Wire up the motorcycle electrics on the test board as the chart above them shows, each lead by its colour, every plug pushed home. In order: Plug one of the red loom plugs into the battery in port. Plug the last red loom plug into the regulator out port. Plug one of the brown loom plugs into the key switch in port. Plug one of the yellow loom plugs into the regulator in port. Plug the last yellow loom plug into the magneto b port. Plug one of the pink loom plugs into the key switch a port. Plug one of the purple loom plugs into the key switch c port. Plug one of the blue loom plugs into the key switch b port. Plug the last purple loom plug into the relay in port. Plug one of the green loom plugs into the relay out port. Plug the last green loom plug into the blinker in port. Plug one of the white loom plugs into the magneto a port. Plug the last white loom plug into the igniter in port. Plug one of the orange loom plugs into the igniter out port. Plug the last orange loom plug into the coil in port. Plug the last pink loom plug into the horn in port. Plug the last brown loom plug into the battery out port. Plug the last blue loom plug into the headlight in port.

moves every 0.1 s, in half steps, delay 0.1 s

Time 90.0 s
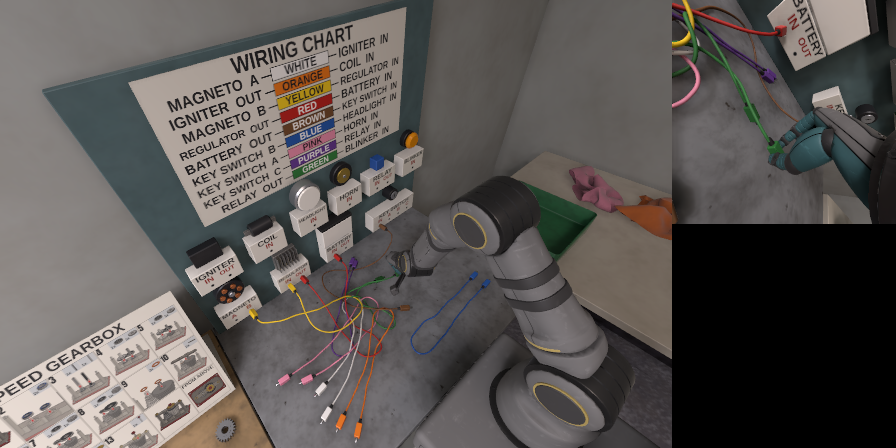C543 R534687392525596514452499588002t512528605i514548606m506537553e548572330

R554550461502500493500m500500501
R530548475
R513532489t500508498
Rt500509497
R502506499t500510497i502490497
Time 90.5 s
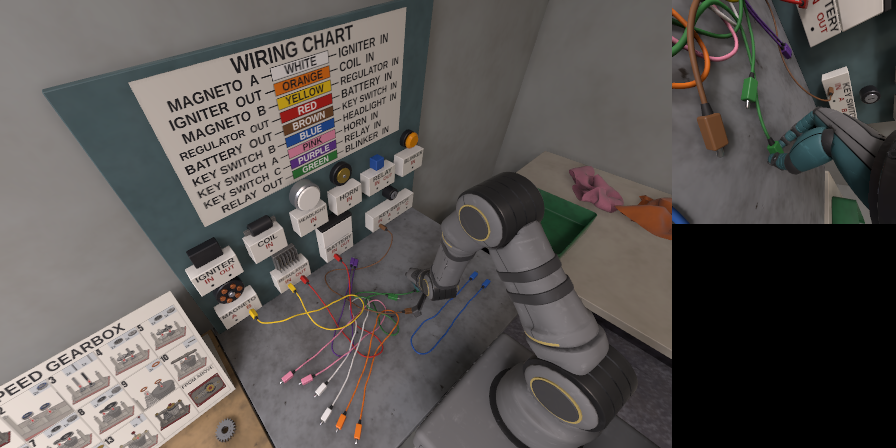C543 R546694384530594516453500588003t513528605i513549606m506538553e550574334

hold
Rt500511497i501489497m500500499
Ri501489496
Rt500510497i501490496
Rt500508498i501491497
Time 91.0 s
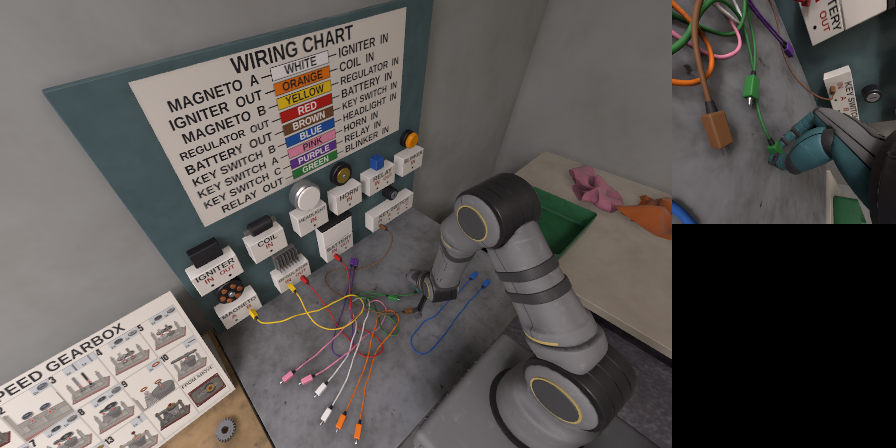C543 R546695384530594516453500588003t512528605i513549606m506538553e550574335

Rt500506498i501493498m500500501
hold
Rt500503499i501497499
Rt500501500i500500499m500500499
Rt500499500i500501500m500500499
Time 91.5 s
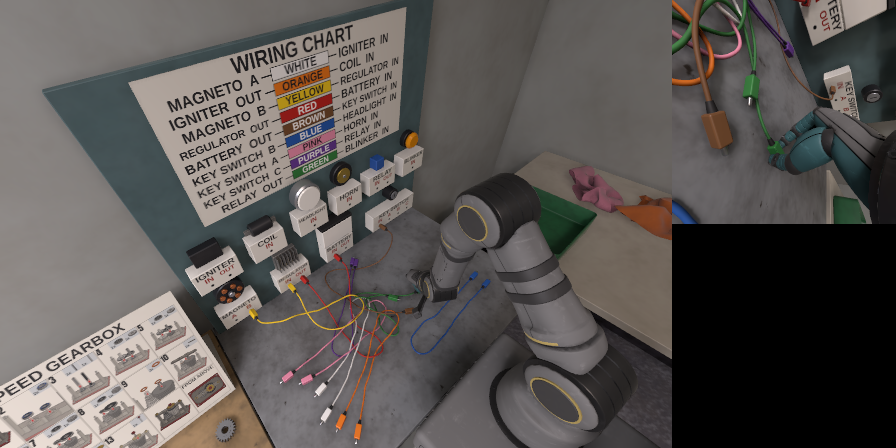C543 R546695384530594516453500588003t512527605i513549606m506538554e550574335

Rt500499500i500502500
Rt500498500i500502500
Rt500497500i500504500
Rt500494500i499509500m500500502
Rm500499506
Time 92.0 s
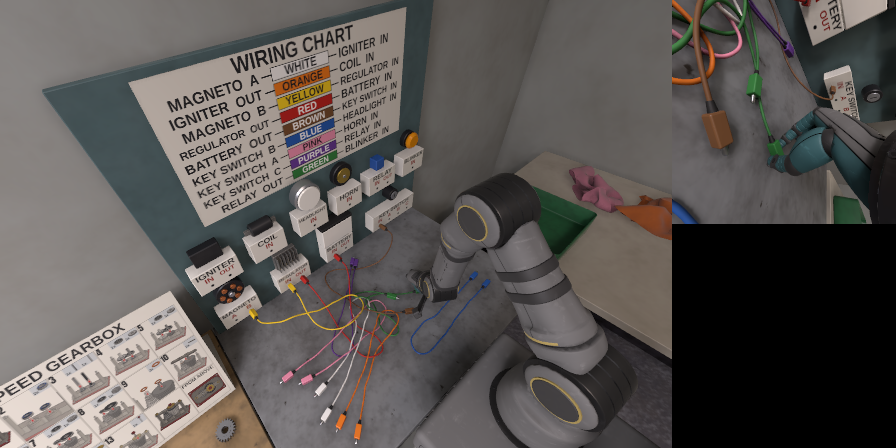C543 R546695384530594516453500588007t512524605i513551605m506538553e550574335

Rt500497499i499508499m500499504
Rt501500499m499499506
R501490502t501501500i500500499m499500504
R501476502i500497500m500500505
R500462500m500500502
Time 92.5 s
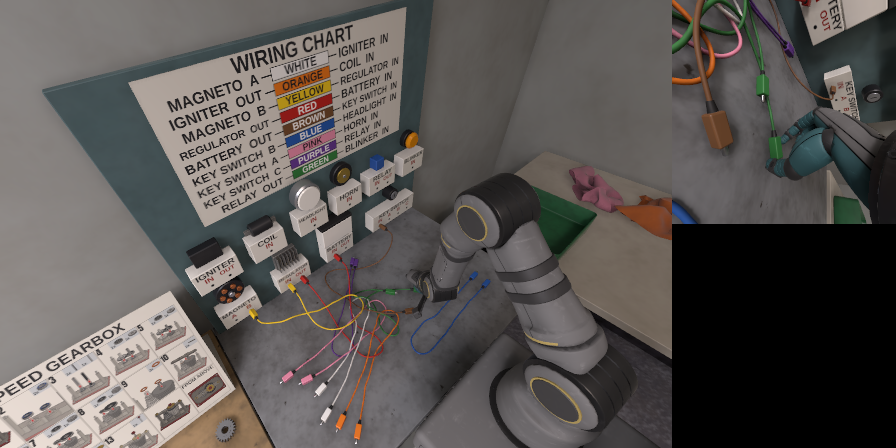C543 R546695384530594516453500588015t512521604i512560605m505536560e550574335

R500454500t500501500i500497501m500500502
R500456500
R501462502
R502474499
hold
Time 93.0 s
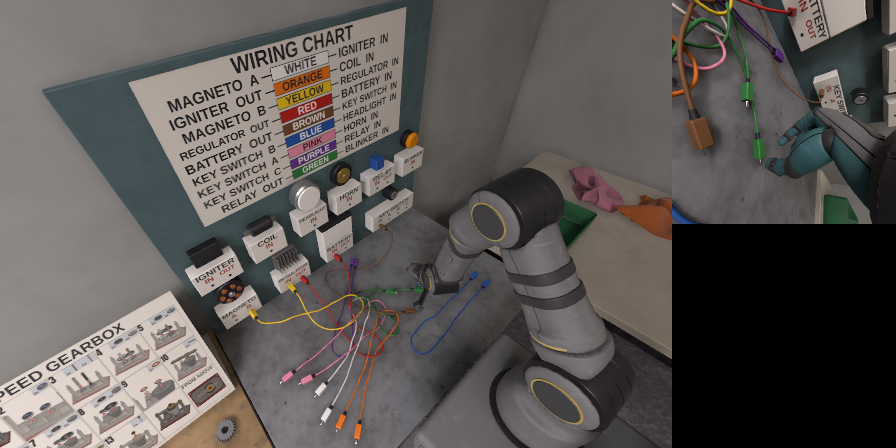C543 R546687384530594516452500588013t513522605i512557606m505536562e553568329

R500494500
hold
hold
hold
R501496502
R501484502
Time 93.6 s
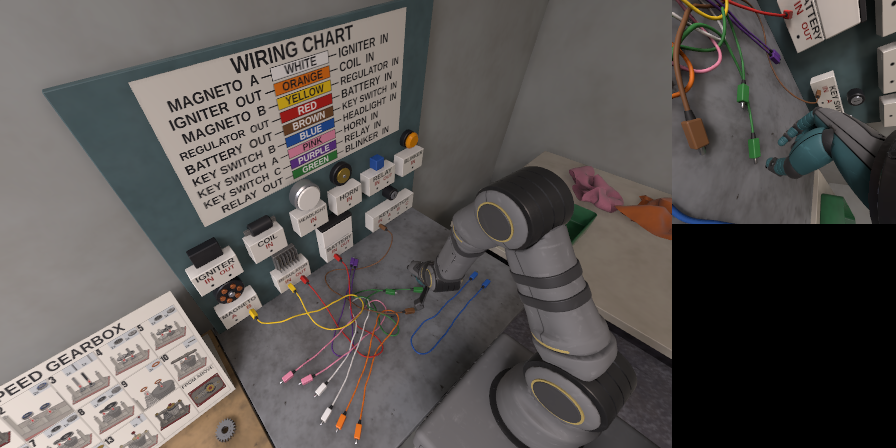C543 R546685384530594516453500588012t513522605i512557606m505536562e553567327

R497468499
R483450493497498503500
R464440480494496508500
R431444464490494516500
R403454448487490523500
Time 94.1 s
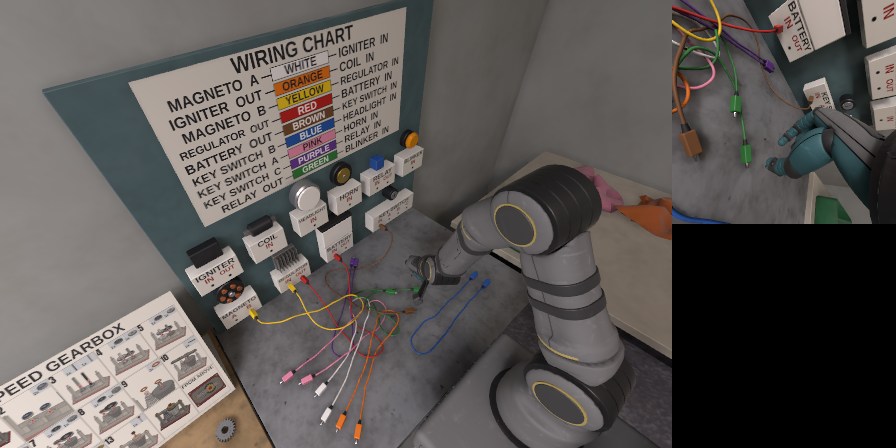C543 R543678382527595515452500587012t513522605i512557606m505536562e555563321

R380468436481486532500
R369478429478484535500
R365486424475482538500
R364492421471482539500
R365494418469480540500
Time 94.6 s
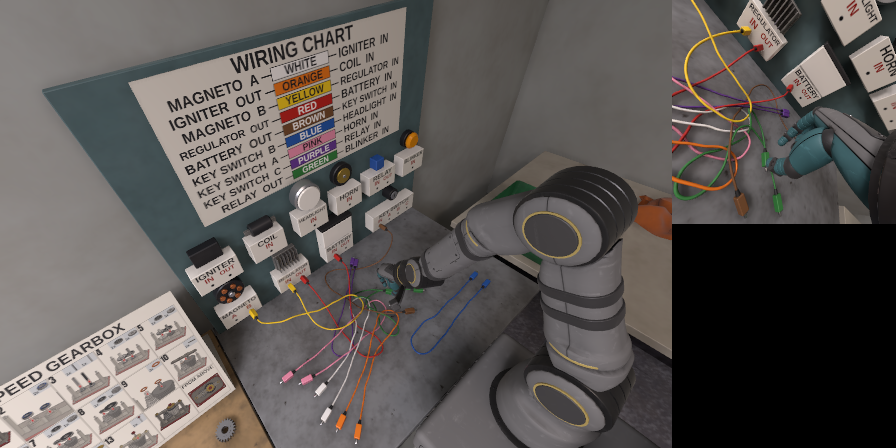C543 R518672369505600504443500582012t513522605i512557606m505536562e558559314

R365494418467480540500
R367494416465480541500
R366492414463480542500
R366492414463480542500
R367494411463480540500
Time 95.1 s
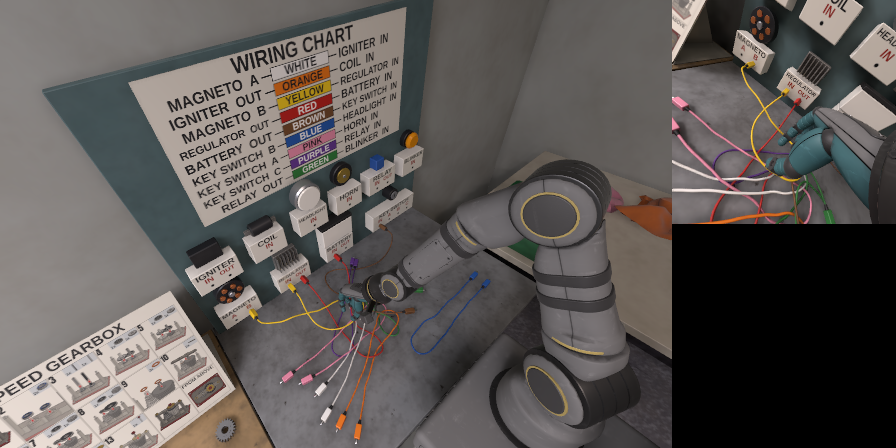C543 R491671351480596481432501574012t513522605i512557606m505536562e561562323

R367498411462480538500
R369506411463482535500e480600599
R373520416466484532500e465614592
R384536423469486527500e452622577
R411558441479490520500e447616557
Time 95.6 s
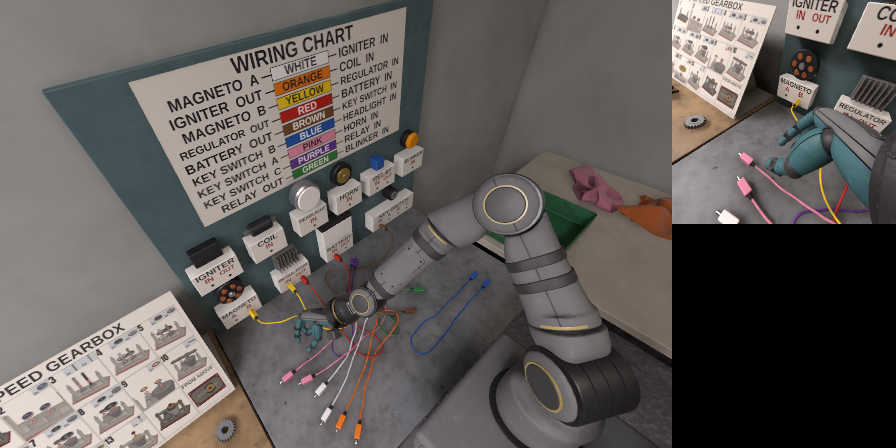C543 R464672333463582455423500564012t513522605i512557606m505536562e558578341

R441572463e454598538
R471570482e464582525
R489558493
R497536499
hold
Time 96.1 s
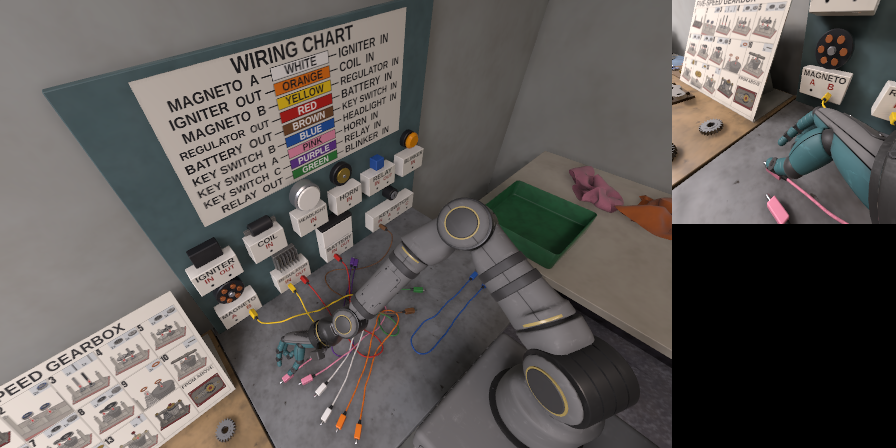C543 R454684326460576449421500561012t513522605i512557606m505536562e550596349

R500506500
R500502500
hold
hold
R503516501
R503534501498498501500
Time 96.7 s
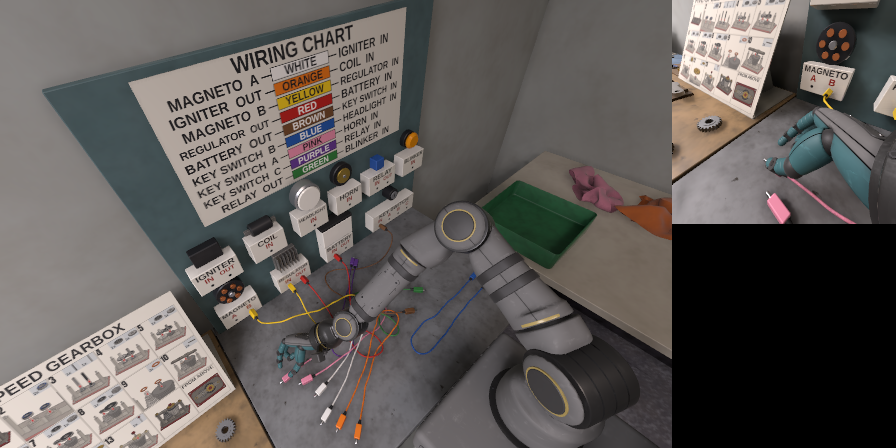C543 R453686326460576449421500561012t513522605i512557606m505536562e549598350

R503546501
R503546501
R503538501
R503530501
R502518499
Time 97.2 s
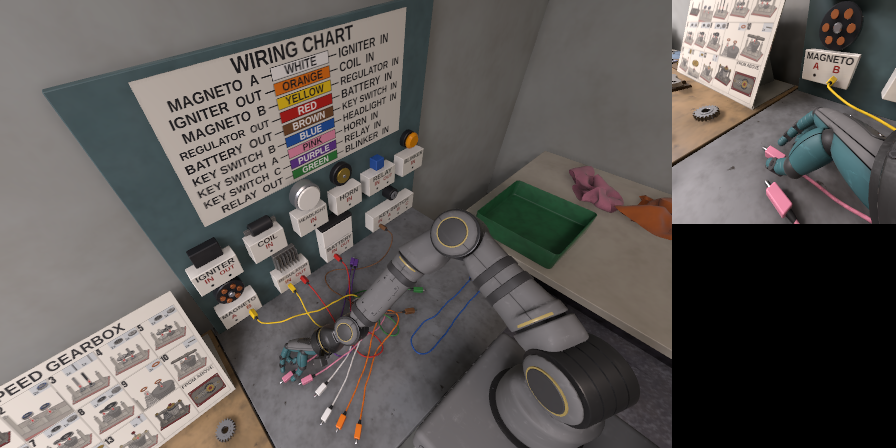C543 R454694326460575448420500561012t513522605i512557606m505536562e549606352

hold
hold
R500504500
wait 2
Rt499505500i500494500
hold
Ri500494500
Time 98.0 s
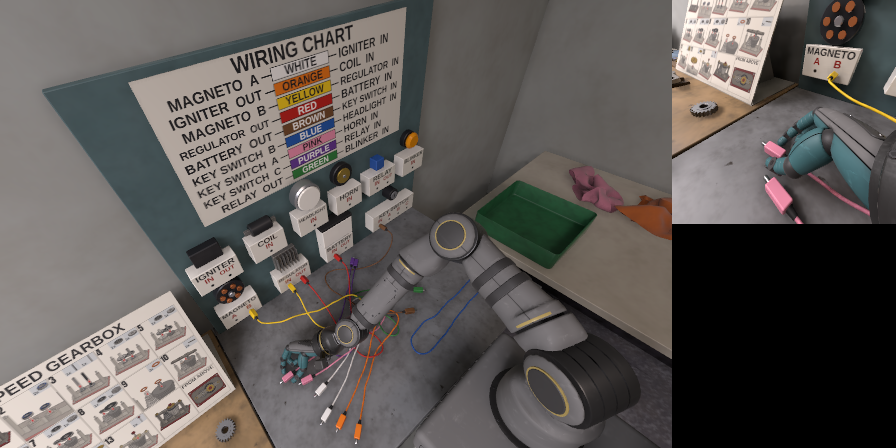C543 R454695326460575448421499561012t513522605i513556606m505536562e549608353

Rt499505500i500494500
R502496499t499505500
R501480497t499501500i500496499
R507460489t500509497i502487496m500500499
R515440474t502515494i503483493m500500497
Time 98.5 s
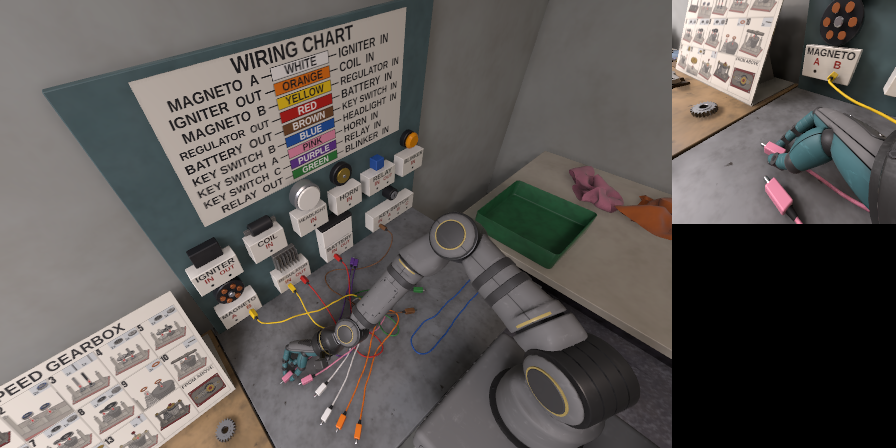C543 R454695326460575448421500561004t513527605i513551606m505536562e549607352

R532430451t501509497i501492497
R552430428t501506498i501494498m500500497
R570418431t501507498i501493498m500500497
R580400457t502510497i502490497
R584380491t502513496i502487495m500500497
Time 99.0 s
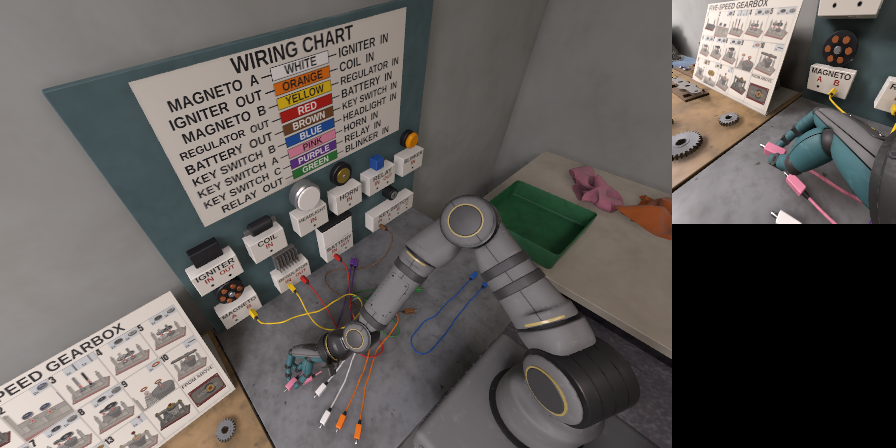C543 R460682317460575448421500561003t513528604i513549606m505537559e551592348

R580368520t502514495i502486494
R578370537t502515495i502485494m500500497
R576378551t503517493i503484493
R576390565t503519493i504482492m500500498
R581398581m500501498
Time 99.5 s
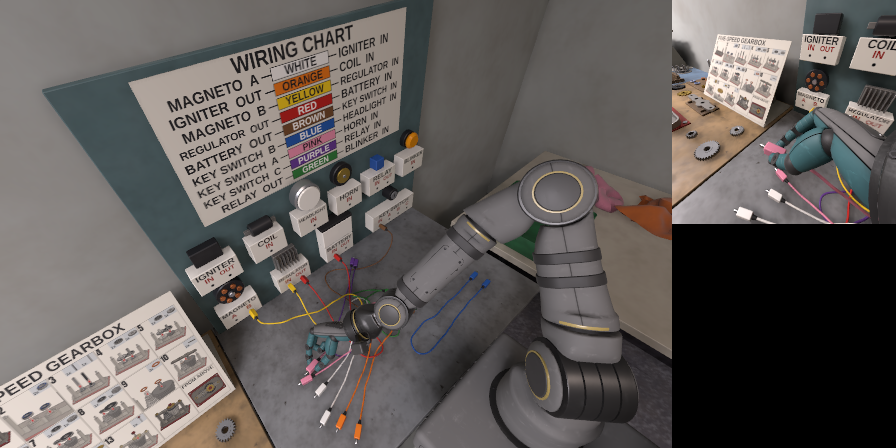C543 R476657319460575448421500561002t513528604i513548605m505537555e575571339

R586408596497506499500t503519493i504481492
R591420609494520496500
R594434618492534494500t502518493i503482492
R594448625491544490500t502517494i503483493
R595458629488554489500t502516494i502484493
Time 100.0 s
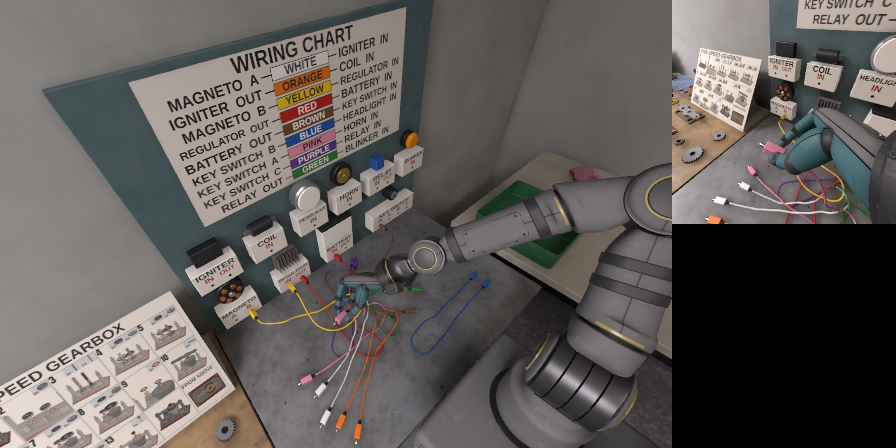C543 R493640337457575450426503567002t513529604i514548605m505538553e602570327

R594466631486560490500
R594472631484566490500t504515495
R594478631482568491500t504515495i503485494
R590488630480572492500
R586502627481572494500
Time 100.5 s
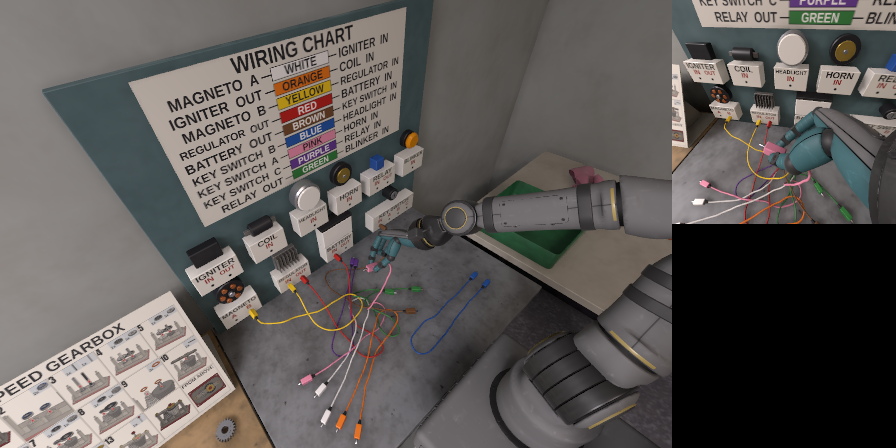C543 R512633362444574463459514590002t513529604i513548605m505538553e607565312

R579520624480572496500
R573538619480572498500
R564550611481570500500
R557556601483564499500
R549560591485560501500
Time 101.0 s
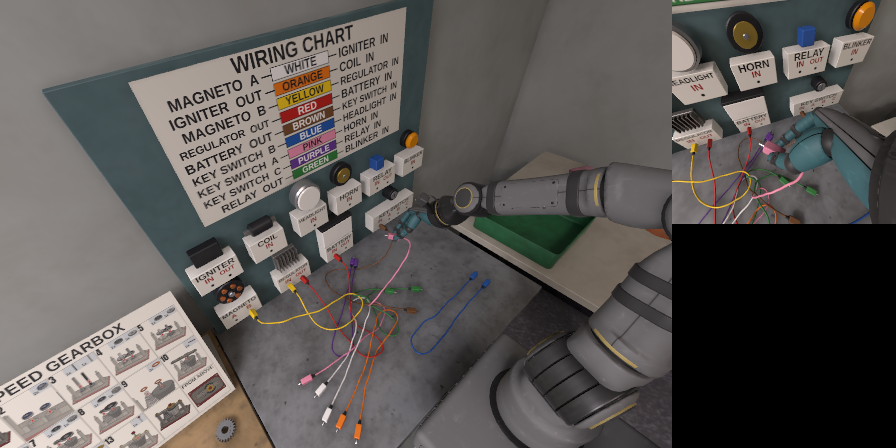C543 R527638386432571482506530595002t514529604i514549606m505538553e596560312

R542566583488556502500
R540572582488556502500
R540580584487556504500
R540588590487558506500
R543600597487558506500
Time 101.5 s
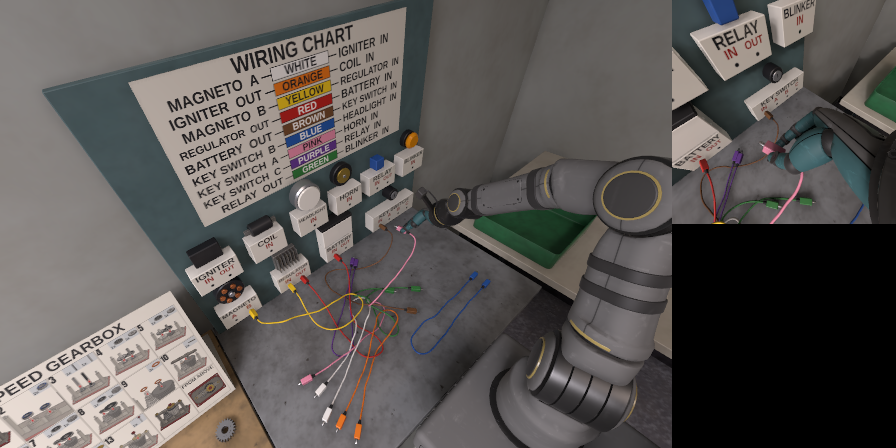C543 R536651404427569502540540582002t514529604i514549606m505538553e586562323

R537606606489556506500
R527606613489552506500
R509598611493542504500
R492584602495530504500
R478564585498518501500
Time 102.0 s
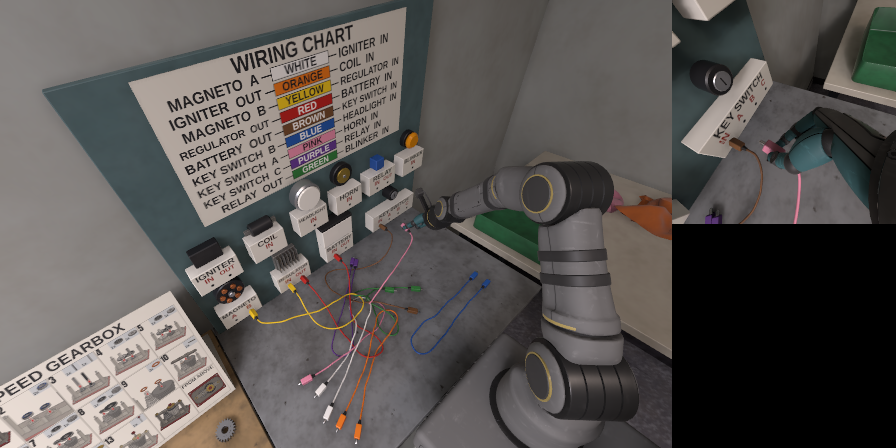C543 R542671425428566523564549559002t515528604i514549606m505538553e574575342

R469546567
R473530547
R481516525
hold
Rt500513495i501488495
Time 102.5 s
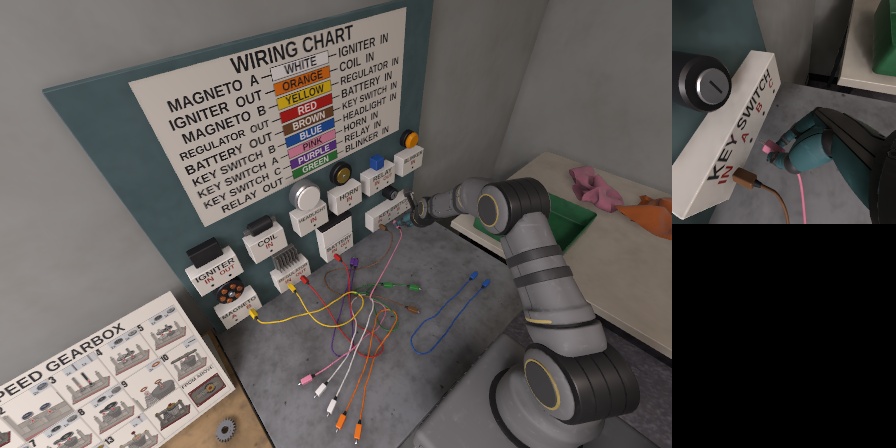C543 R538680438430566527568551553002t515529604i514549606m505538553e566588350

Rt500508497i500492497
Rt500507498i500494498
Ri501492498
R501500502t500510497i502490497
R497502505500492500500
